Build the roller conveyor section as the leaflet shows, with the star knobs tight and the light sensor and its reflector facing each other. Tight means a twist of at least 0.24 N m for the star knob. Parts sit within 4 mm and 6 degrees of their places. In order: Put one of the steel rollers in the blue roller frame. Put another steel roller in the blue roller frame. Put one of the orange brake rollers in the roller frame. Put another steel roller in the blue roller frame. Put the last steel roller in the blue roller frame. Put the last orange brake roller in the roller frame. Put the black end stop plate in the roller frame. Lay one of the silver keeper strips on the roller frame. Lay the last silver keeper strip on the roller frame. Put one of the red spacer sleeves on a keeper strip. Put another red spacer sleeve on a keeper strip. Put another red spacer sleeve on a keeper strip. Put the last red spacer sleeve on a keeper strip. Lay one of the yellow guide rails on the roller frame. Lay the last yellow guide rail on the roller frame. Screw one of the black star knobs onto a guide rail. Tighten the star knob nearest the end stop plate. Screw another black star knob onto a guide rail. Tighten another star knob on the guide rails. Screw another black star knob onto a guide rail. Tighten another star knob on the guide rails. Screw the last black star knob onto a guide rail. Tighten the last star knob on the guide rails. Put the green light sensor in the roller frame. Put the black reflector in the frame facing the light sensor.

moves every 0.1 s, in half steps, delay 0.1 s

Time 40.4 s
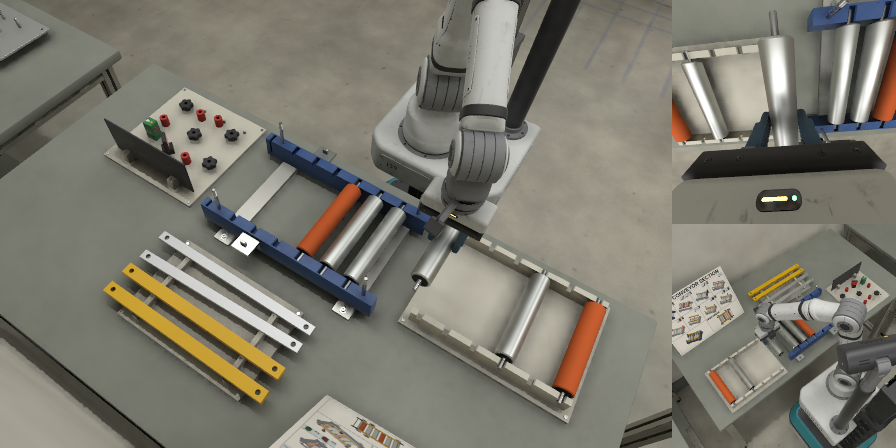C557 R547686366500600500417500555037e562584448

R386478566
R384508565
R383534567
R384546565
R386548566
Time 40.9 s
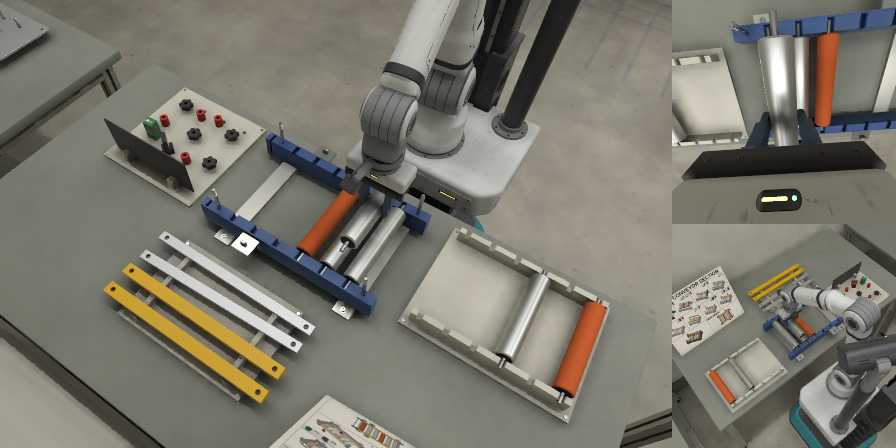C557 R519688382500600500417500555037e560584453

R389546562
R399546557
R417546546
R440546535
R463542522
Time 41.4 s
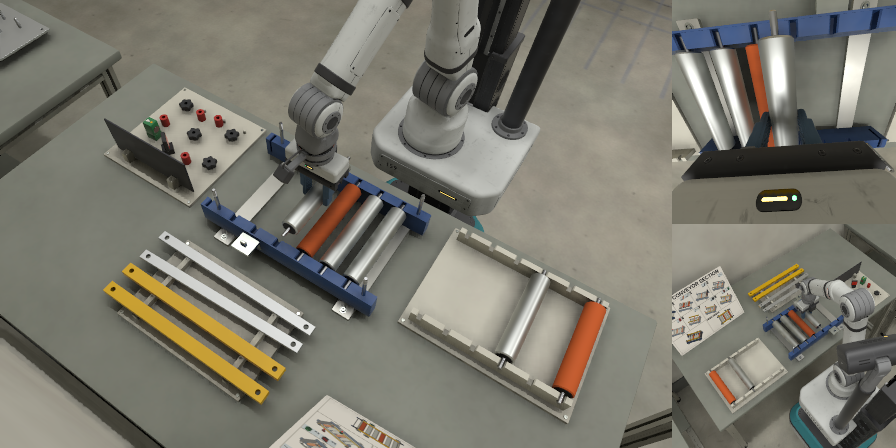C557 R492702397500600500417500555037e547586447

R482538509
R493530502
R497522501
R500510500
hold
